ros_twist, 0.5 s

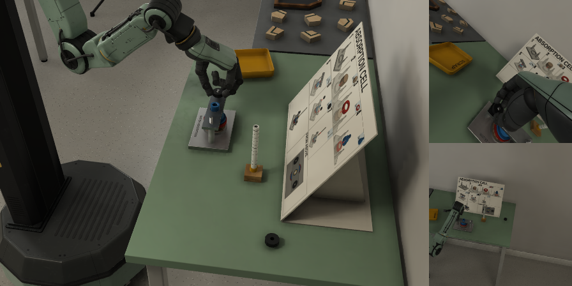R 572 -98 94, 0 0 -100, 97 22 0, 19, tips 15 36 148, 31 73 150, 8 75 149, -13 49 75. Camera 762 -1165 851, -14 74 -66, 98 18 -1

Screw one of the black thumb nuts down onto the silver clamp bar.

twist: {linear: {x: 0.002, y: 0.001, z: 0.000}, angular: {x: 0.01, y: 0.00, z: -1.25}}
gripper: {position: 0.002}
thumb: {thumb_x: 0.004, thumb_y: 0.006, thumb_z: -0.006}
index: {index_x: -0.001, index_y: -0.003, index_z: -0.001}
middle: {middle_x: 0.000, middle_y: -0.005, middle_z: -0.004}
ring: {ring_x: 0.000, ring_y: 0.003, ring_z: -0.008}
